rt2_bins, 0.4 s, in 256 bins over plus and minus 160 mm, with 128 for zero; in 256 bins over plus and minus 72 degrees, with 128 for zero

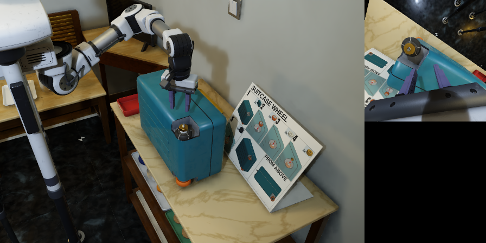R 575 -274 325, 0 0 -100, -71 71 0, 42. Base. Camera 153 -1120 1006, 36 70 -62, 89 -45 0

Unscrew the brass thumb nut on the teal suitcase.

0 117 90 122 128 128 128 158 128 128 128
